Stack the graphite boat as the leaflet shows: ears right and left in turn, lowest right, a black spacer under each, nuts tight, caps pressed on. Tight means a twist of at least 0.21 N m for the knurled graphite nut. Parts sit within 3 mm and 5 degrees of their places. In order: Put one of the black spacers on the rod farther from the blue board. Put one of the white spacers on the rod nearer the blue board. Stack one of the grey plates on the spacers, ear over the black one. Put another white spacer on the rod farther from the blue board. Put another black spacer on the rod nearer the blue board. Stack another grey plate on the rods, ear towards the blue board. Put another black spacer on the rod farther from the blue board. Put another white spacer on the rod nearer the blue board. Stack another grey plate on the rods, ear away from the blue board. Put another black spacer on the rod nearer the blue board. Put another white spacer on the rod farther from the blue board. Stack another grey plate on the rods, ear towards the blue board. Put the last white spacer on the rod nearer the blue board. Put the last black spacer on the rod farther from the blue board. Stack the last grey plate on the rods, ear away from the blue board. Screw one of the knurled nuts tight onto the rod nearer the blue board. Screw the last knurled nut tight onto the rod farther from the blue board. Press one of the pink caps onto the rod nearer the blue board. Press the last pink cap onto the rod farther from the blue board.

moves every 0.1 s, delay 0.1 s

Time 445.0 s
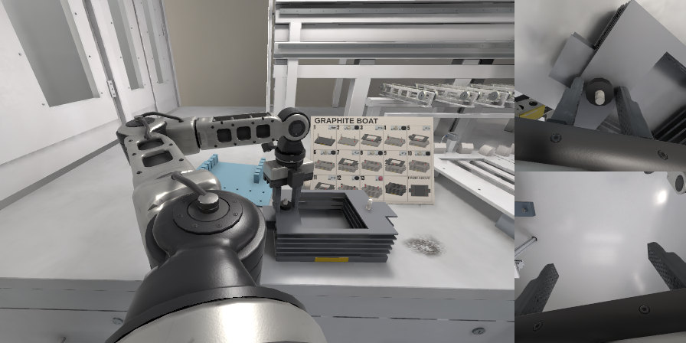C528 R561559098500600500477500597110e589526161 L518581357500600500584500555041e447531342 E577528

L500500500500445500500
L500500500500455500500
L500500500500467500500
L499500500500482500500
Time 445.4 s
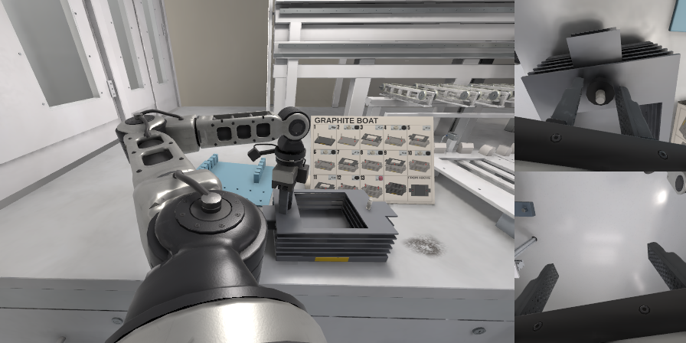C528 R561559098500600500477500597110e588526161 L518581357500600500531500595041e447530342 E577528

L500500500500494500460
L500500500
hold
hold
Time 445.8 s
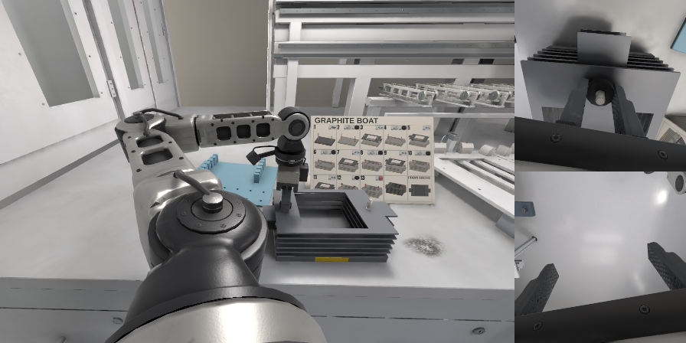C528 R561559098500600500477500597110e588526161 L517581357500600500516500599029e447530341 E577528

hold
hold
L500500500500511500500e499503500
L500500500500522500500
L500500500500527500500
